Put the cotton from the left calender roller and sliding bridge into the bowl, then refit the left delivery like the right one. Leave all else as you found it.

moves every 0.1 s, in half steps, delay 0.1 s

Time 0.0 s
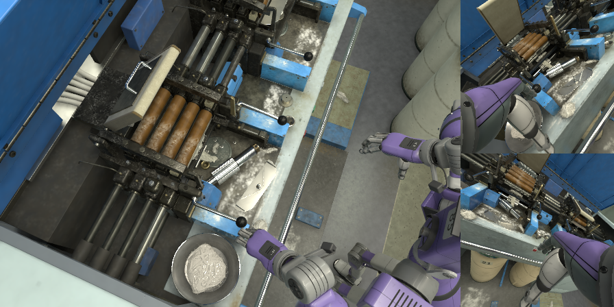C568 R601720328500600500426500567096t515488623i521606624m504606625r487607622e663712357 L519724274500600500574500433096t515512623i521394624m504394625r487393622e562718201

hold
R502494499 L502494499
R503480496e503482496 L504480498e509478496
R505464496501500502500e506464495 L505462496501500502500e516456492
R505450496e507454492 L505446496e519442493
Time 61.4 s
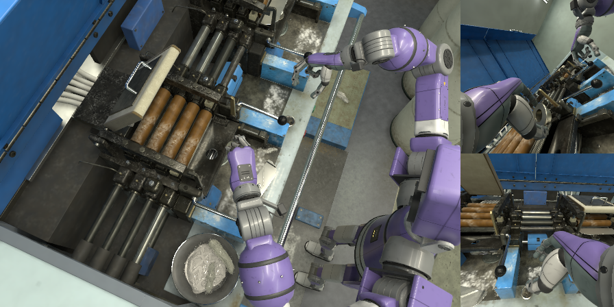C568 R554717386466586463428500569049t515515625i524578625m507579625r490541566e650716405 L502711336472572563497565424030t515485625i515424625m506455563r490457556e533713217

L479518516465500515500
L479518516465500515500
L479518516465500515500t502488498m500499499
L479518516463500516500
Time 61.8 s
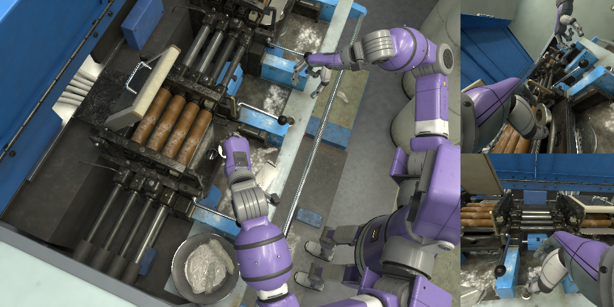C568 R554717386466586463428501569049t515515625i524578625m507579625r490540566e650717405 L497716338463583543490542410030t515485625i515424625m506455563r490457556e532708228

L478518519463500516500e507470560
L480520518463500516500e511468563
L480520518465500515500
L474530516469500514500
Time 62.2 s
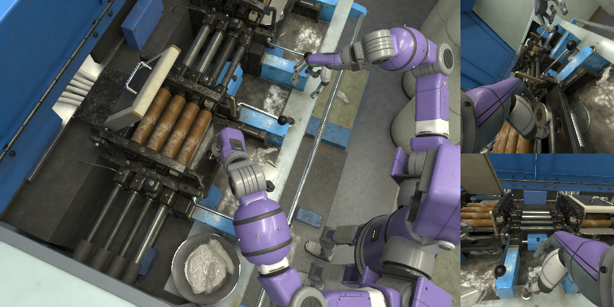C568 R554717386466586463428501569049t515515625i524578625m507579625r490541566e650716405 L492720341453586520486516402031t517485624i515424625m506454562r490457556e533702240

L472538517474500511500t499488498
L477538512
L486534508
L495522502501500502500
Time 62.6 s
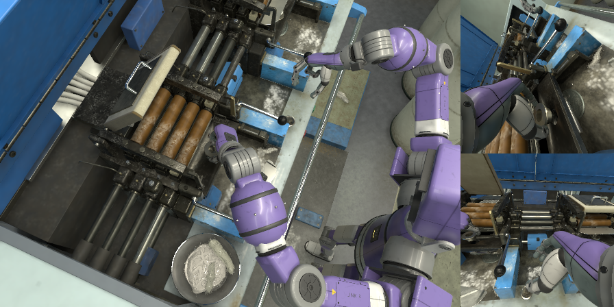C568 R554717386466586463428501569049t515515625i524578625m507579625r490541566e650716405 L487728344448585508485500401030t516484624i515424625m506454562r490457556e534702250

L498510501
hold
hold
hold
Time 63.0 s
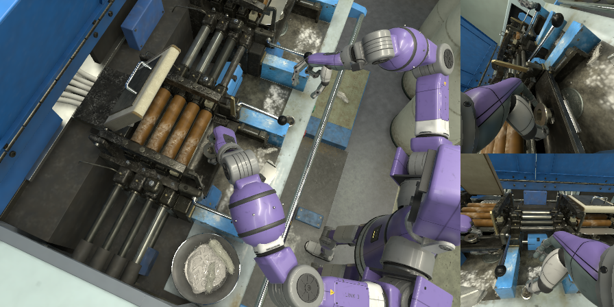C568 R554717386466586463428501569049t515515625i524578625m507579625r490541566e650716405 L486730344447585508485500401030t516484624i515424625m506454562r490457556e533704250

hold
hold
hold
L502498499
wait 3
L500500500500500504500
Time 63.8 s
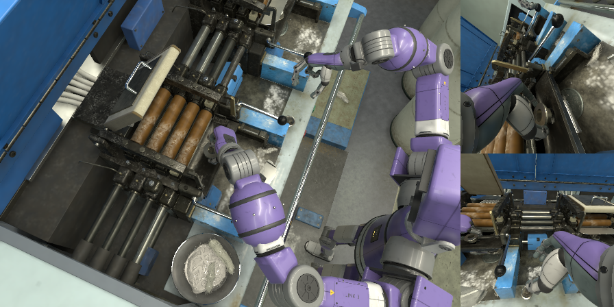C568 R554717386466586463428501569049t515515625i524578625m507579625r490541566e650716405 L486730344447585508485500401030t516484624i515424625m506454562r490457556e533703250

L502500499502500510500
L503500501505500515500
L504502500506500517500
L504502498502500514500e506488484
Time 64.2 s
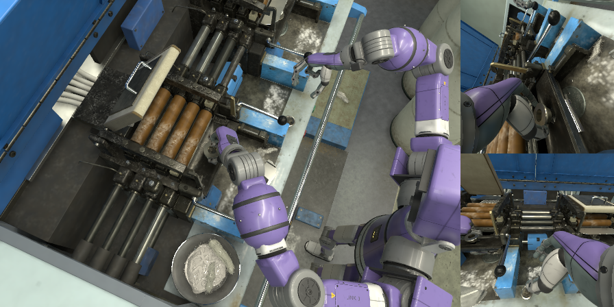C568 R554717386466586463428501569049t515515625i524578625m507579625r490541566e650716405 L486730344441580510485501401030t516484624i515424625m506454562r490457556e533703248

L502502499502502510500t498488498
L502504499
R500500500 L501510497501500502500
L499508498
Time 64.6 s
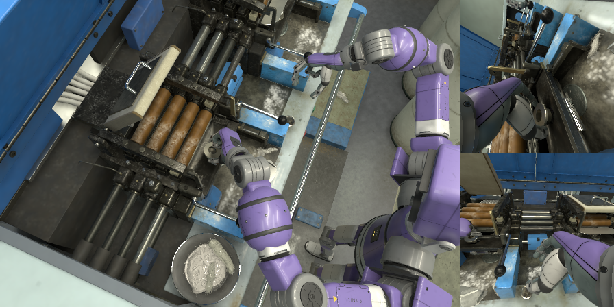C568 R554717386466586463428501569049t515515625i524578625m507579625r490541566e650716405 L487731344436576512484502401030t514484624i515424625m506454562r490457556e533702245

L500508500
L503508501
L504508500499500498500t501488498
L503506501498500490500
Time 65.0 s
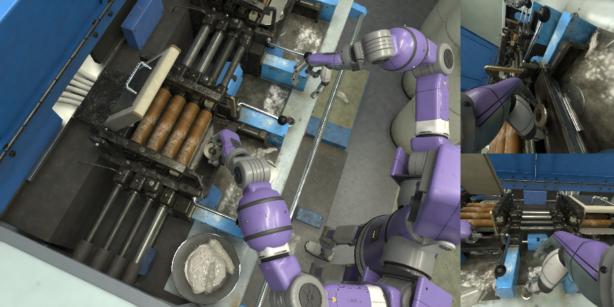C568 R554717386466586463428501569049t515515625i524578625m507579625r490541566e650716405 L487733344436576512485502401030t514484624i515424625m506454562r490457556e533702245

L496506502496500482500
L492508501497500479500t503488499
L489504500497500479500
L491502500498500481500
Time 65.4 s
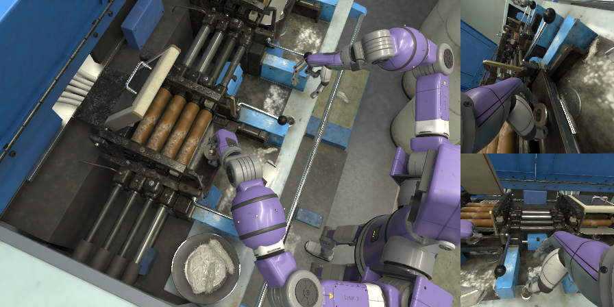C568 R554717386466586463428501569049t515515625i524578625m507579625r490541566e650716405 L486734344445583510485502401030t515484624i515424625m506454562r490457556e532704248

L496502500499500483500
L498502501500500489500
hold
hold
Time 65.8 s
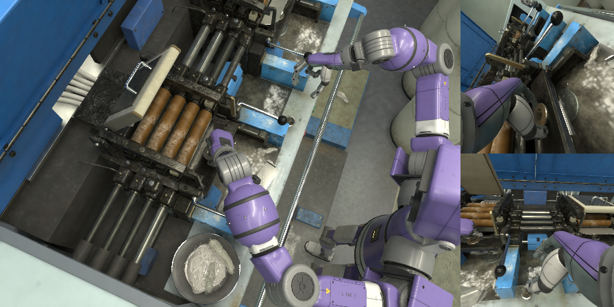C568 R554717386466586463428501569049t515515625i524578625m507579625r490541566e650716405 L485735344454588509485502401030t515484624i515424625m506454562r490457556e531707251

hold
Ri500502500m500499500
Rt500494501i498508502m499489495
Rt500484501i495518501m498472478
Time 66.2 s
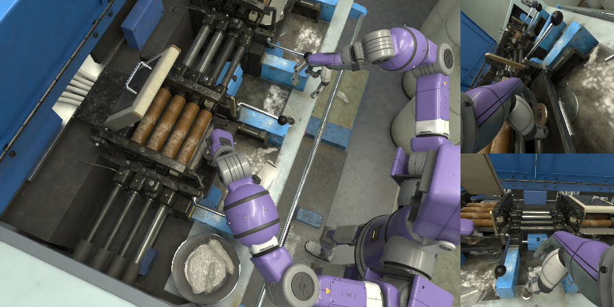C568 R554717386466586463428501569049t515515625i524579625m507578625r490541566e650716405 L486735344454588509485502401030t515484624i515424625m506454562r490457556e531707251

Rt500477499i494519499m499467460
Rt500480498i494518497m501479462
Ri496511497m501493473
hold
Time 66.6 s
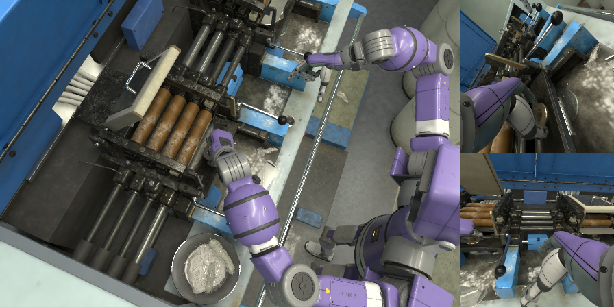C568 R554717386466586463428501569068t515490624i517603625m506544583r490541566e650716405 L485735344454588509485502401030t515484624i515424625m506454562r490457556e531707251

Rt500499500m500499494
Rt500499500
Rm500500499
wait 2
R500524500t500502501i499491502 Lt500491499i501509499
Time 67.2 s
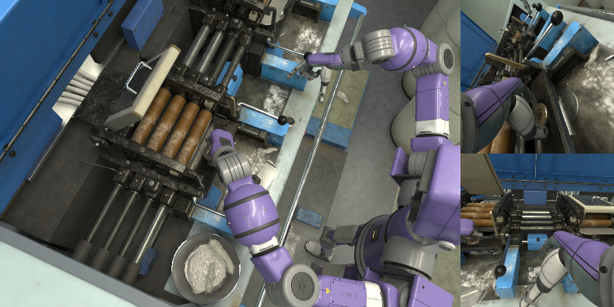C568 R554717386466586463428501569072t515488623i515606623m506543575r490541566e650716405 L485735344454588509485502401030t515484624i515424625m506454562r490457556e531707251

R501550502t500508501i499485502 Lt500497500i500503500
R501570502t500511501i500483501 Lt500501500i500499500
R500576500503500501500t500513501i500488500 Lt500501500i500499500
R499582498i500496500 Lt500502500i500498500
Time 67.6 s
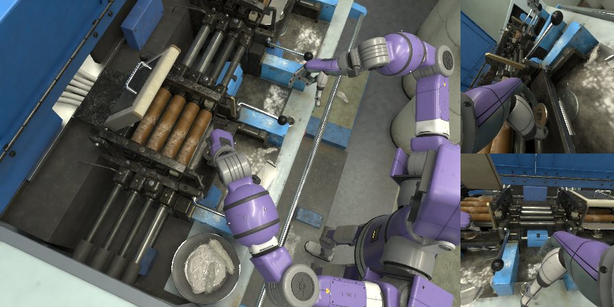C568 R554726387466586463428501569059t515494624i515591625m506544575r490541566e653721406 L485735344454588509485502401032t515485624i515422626m506454562r490457556e531707251

R500578500500500500500t500505499i500496500 L499496498t500505500i500494500m500501504r500501503
R500566500t500503498 L505480496t500507500i500492500m500502507r500502506
R502548499t500501500i500499500 L511464491500498500500m500502507r500503507e510476493
R502528499t500504500i500493500m500500499r500500499 L517452470504492498500m500501507r500501506e513470466
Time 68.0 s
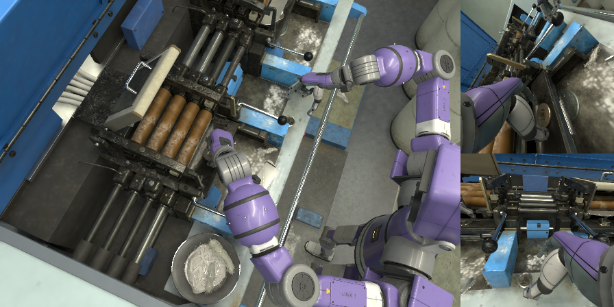C568 R554742386465587464428500569045t515504625i515585625m506544575r490541566e657727407 L486734344454588509485502401038t515489624i515417626m506456566r490458559e532706251

Rt500502500i500499500r500499500 L521450445511486495500m500500505r500500504e511470436
Rt500503500 L523452420516480493500r500500503
Rt500503500 L522458407518476492500
Ri500497500 L521460405518476492500m500500501
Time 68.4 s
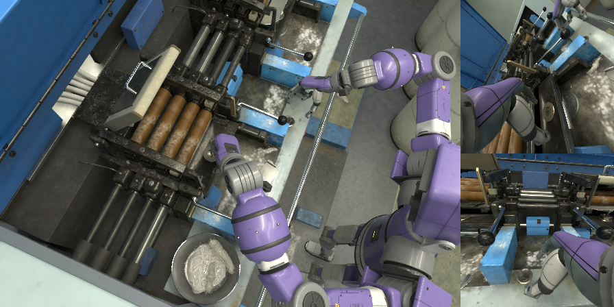C568 R554746386465587464428500569041t515507625i515582625m506544574r490540566e658729407 L490724334455589511494509401042t515493624i515414626m506457573r490459565e534700239

Rt501508500i501490500m500500498r500501498 L522462407518476492500
Rt500499500i500501500m500500501r500501500 L525462408518476492500e535498406
Rt500499500 L528460405518474492500
Rt500498500r500500501 L526460405517474490500
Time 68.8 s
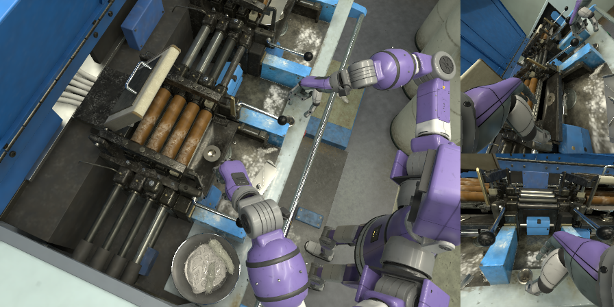C568 R554746386465587464428500569033t515512625i515577625m506544573r490540565e658729407 L495715314458589516513523404042t515493624i515414626m506457574r490460566e540700216

L524466406517476490500
L524462406518476492500
L526462405518476492500
L526460405518476492500
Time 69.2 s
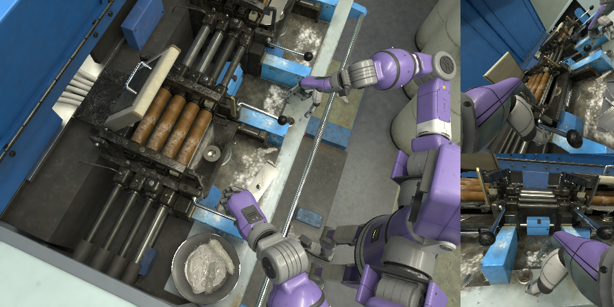C568 R554746386465587464428500569038t515510625i515583625m506544575r490540566e658729407 L500707294460589521532535412042t515493624i515414626m506457574r490460566e548704199

L523462413516478493500
L517470431513482494500e518530466
L511482451508486494500e506526480
L505492476
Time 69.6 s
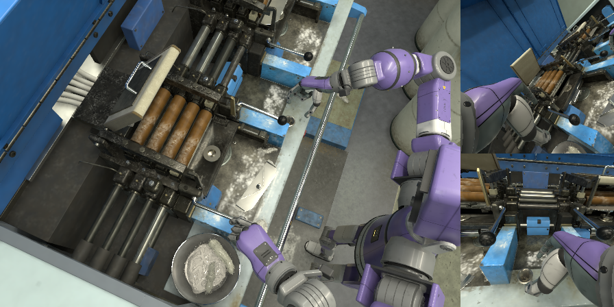C568 R554745386465587464428500569038t515510625i515583625m506544575r490540566e658729407 L505699276460588526547544423042t515493624i515414626m506457574r490460566e554711188

L501494493
L500500500500500500500
hold
L500500500
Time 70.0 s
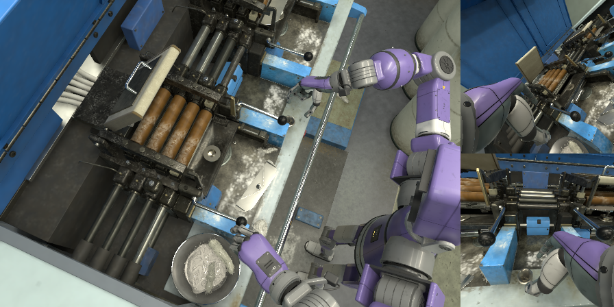C568 R554746386465587464428500569038t515510625i515583625m506544575r490540566e658729407 L505698273461588526550544426042t515493624i515414626m506457574r490460566e555713187

R499502498
R493520494
R485538487
R482546484
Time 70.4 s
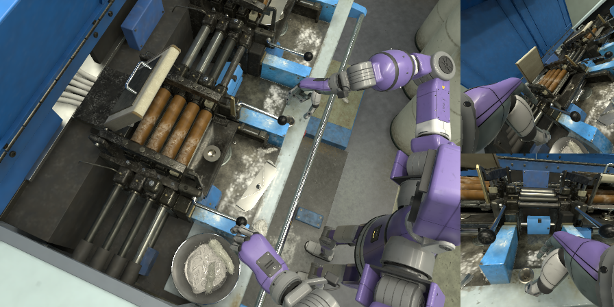C568 R553748386465587464428500569038t515510625i515583625m506544575r490540566e658729407 L506698273461588526550544426042t515493624i515414626m506457574r490460566e555713187

R482546484
R485542485
R488532488
R493518494
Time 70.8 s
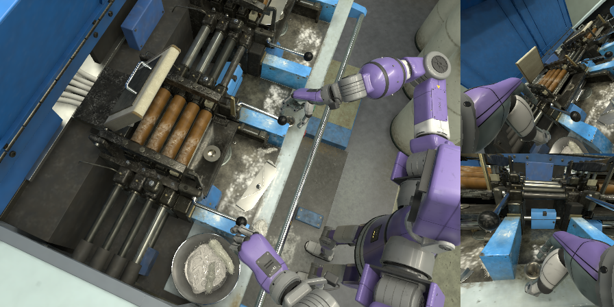C568 R549757382466587464428500569038t515510625i515583625m506544575r490540566e655730407 L505698273461588526550544426042t515493624i515414626m506457574r490460566e555713187

hold
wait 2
Rt500506500i500494500
Rt500511500i500489500
Rt500512500i500488500
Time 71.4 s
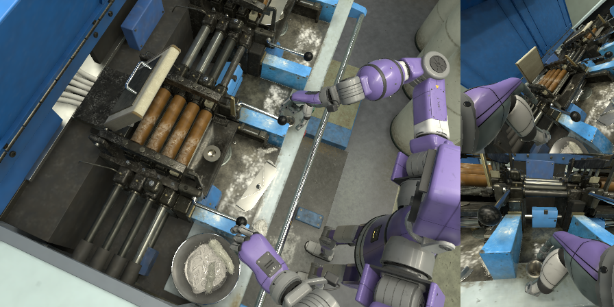C568 R549759382465587464428500569036t515511625i515582625m506544575r490540566e654730407 L505698273461588526550544426042t515493624i515414626m506457574r490460566e555713187

Rt500506500i500493500
Rt500502499m500500499r500500499
Rt500506498i501493498m500500497r500500497
Rt500508498i501491498
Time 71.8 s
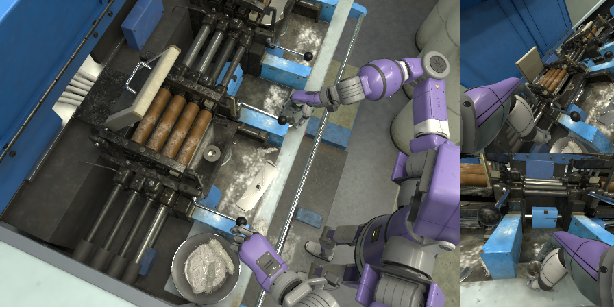C568 R549759382465587464428500569024t515519625i515574626m506543574r490540566e654730408 L505698273461588526550544426042t515493624i515414626m506457574r490460566e555713187

Rt501511498i501489498m500500497r500500497
Ri501490499m500500497r500500497
Rm500500497
Rm500500497r500500497
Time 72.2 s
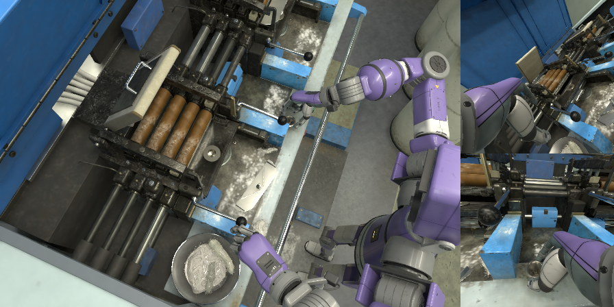C568 R549759382465587464428500569023t515520624i515573625m506544570r490541562e654730408 L505698273461588526550544426042t515493624i515414626m506457574r490460566e555713187

R500484500m500500497
R500458500i501490498m500500497r500501497
R500428500e492470497
R498404501m500500497r500501498
